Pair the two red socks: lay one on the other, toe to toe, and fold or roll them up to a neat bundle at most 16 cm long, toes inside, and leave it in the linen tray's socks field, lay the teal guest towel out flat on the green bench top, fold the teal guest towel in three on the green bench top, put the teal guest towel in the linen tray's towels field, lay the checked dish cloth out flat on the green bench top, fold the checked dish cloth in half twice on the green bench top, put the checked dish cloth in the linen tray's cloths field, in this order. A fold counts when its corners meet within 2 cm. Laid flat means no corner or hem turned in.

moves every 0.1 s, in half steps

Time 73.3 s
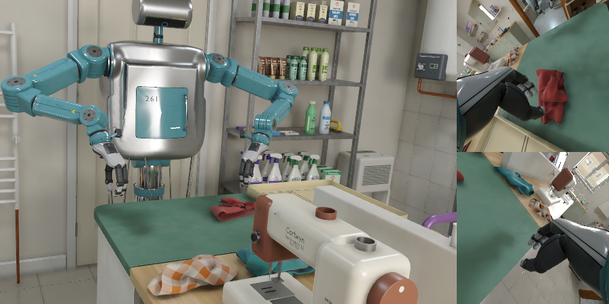C512 R426608590500600500568500426035t515522624i521572626m504572626e340548629 L526613655499600498533502594035t515478624i521428625m504428625e562545743

L483488489505468498500
L489492495503480499500
L496496498
L500500500
hold
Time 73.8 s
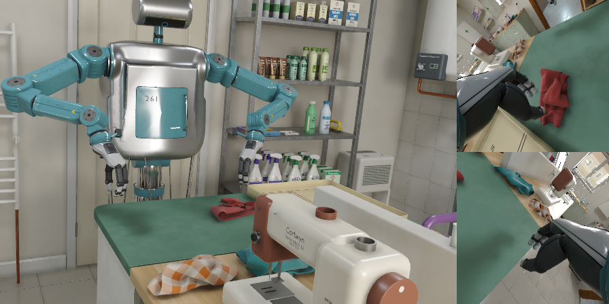C512 R426608590500600500568500426035t515521624i521572626m504572626e340548629 L524612655500600500522500598035t515478624i521428625m504428625e562547741

L497502496500502500500t500503500i500497500m500498500
L485502486500512500500
L473502473500526500500
L469506469500532500500
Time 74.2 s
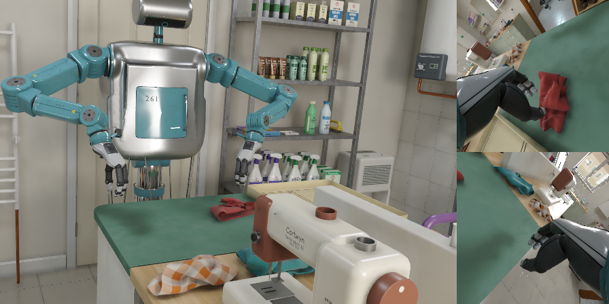C512 R426608590500600500568500426035t515522624i521572626m504572626e340548629 L521612652500600500531500595040t515480624i521426625m504426625e561548737

L468508470500532500500
L468508470500532500500
L469510469500534500500
L472512470500532500500
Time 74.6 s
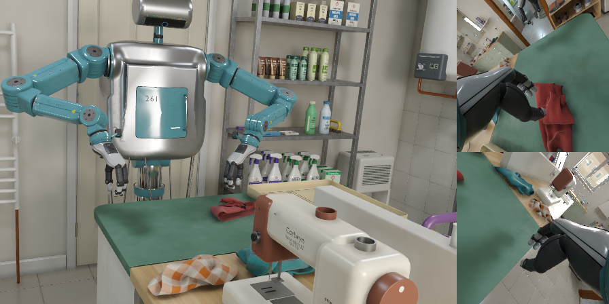C512 R426608590500600500568500426035t515522624i521572626m504572626e340549629 L514614645500600500553500585040t515481624i521425625m504426625e559550727

L474514471500532500500
L475514474500532500500
L476514477500532500500
L479518479500530500500e483506458
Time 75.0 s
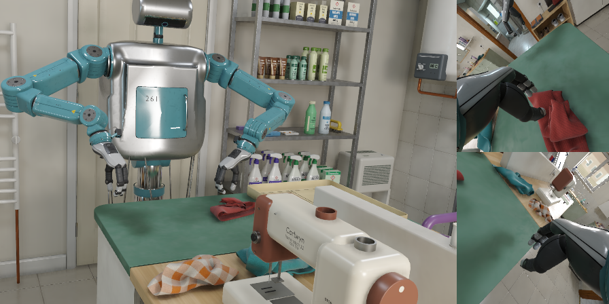C512 R426608590500600500568500426035t515521624i521572626m504572626e340549629 L509617640500600500572500570040t515481624i521425625m504426625e556553718

L481520479498528499500
L480526481498526499500
L479532483500526500500
L484536483500526500500
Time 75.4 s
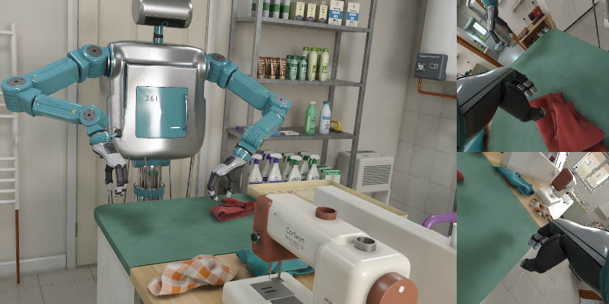C512 R426608590500600500568500426035t515522624i521572626m504572626e340548629 L504623635500600500584500554040t515481624i521425625m504426625e551556710

L487534482500524500500
L492522489500516500500
hold
hold
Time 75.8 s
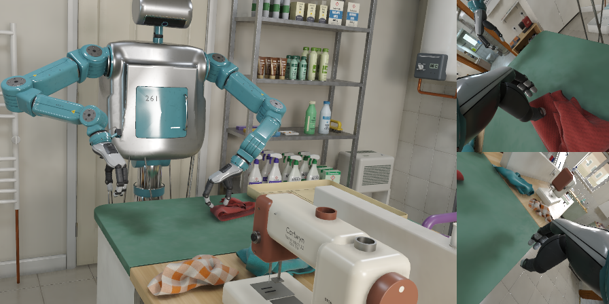C512 R426608589500600500568500426035t515522624i521572626m504572626e340548629 L502627633500600500590500543040t515481624i521425625m504426625e547558705

hold
L497510501
L494522499499502497500
L491528500499504497500
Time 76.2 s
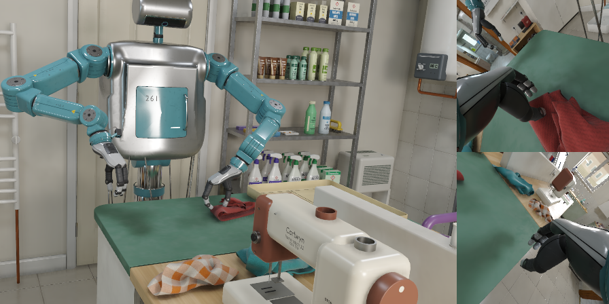C512 R426608590500600500568500426035t515522624i521572626m504572626e340548629 L502630633500600500591500542040t515481624i521425625m504426625e546560705

L493526501500504500500
L495516502
hold
hold
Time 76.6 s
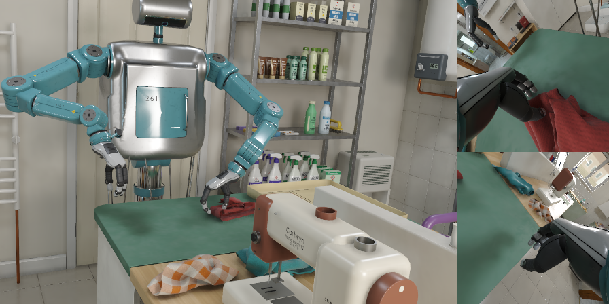C512 R426608590500600500568500426035t515521624i521572626m504572626e340548629 L501633633500600500591500541041t515481624i521425625m504426625e544561704

hold
L500502500t500499500
hold
L500504500
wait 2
L500504500
hold
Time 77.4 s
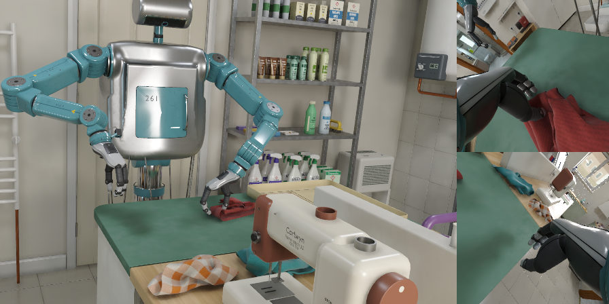C512 R426608590500600500568500426035t515521624i521572626m504572626e340548629 L501634633501600500591500541040t515481624i521425625m504426625e544561704

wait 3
Lt500495500i500504500m500504500
Li500505500m500505500
Li500505500
Lt500495500i500505500m500505500
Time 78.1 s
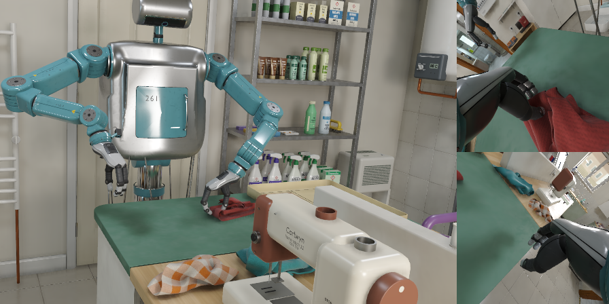C512 R426608590500600500568500426035t515522624i521572626m504572626e340548629 L501634633501600500591499541033t515478624i521430625m504430625e544562704

Li500505500m500505500
Lt500495500i500505500
L500504500t501495500i500505500m500505500
Lt501495500i500505500m500505500
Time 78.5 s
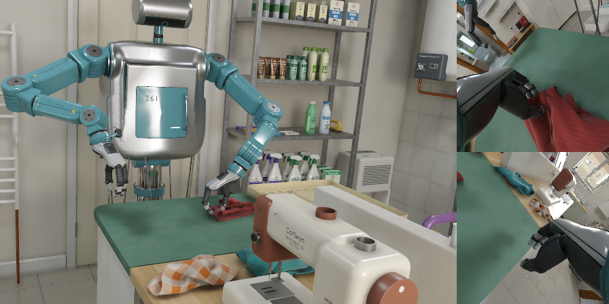C512 R426608590500600500568500426035t515522624i521572626m504572626e340548629 L501634633501600500591499541025t515475625i521435625m504435625e544562704

Lt501494500i500505500m500505500
Lt500494500i500505500m500505500
Lt500493500i500506500m500505500
Lt500493500i500506500m500505500
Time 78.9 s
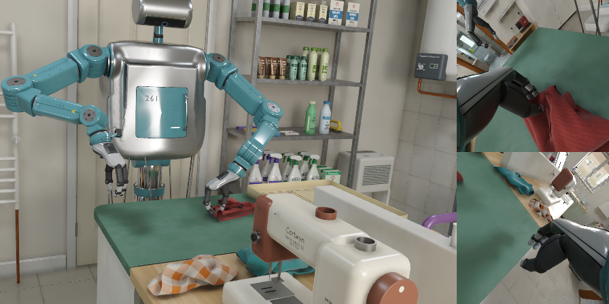C512 R426608590500600500568500426035t515521624i521572626m504572626e340548629 L501634633501600500591499541016t515472625i521441626m504441626e544561704

Lt500492499i500506500m500505500
Lt500497499i500507500m500506500
Li500507499m500506500
Li500507498m500506499
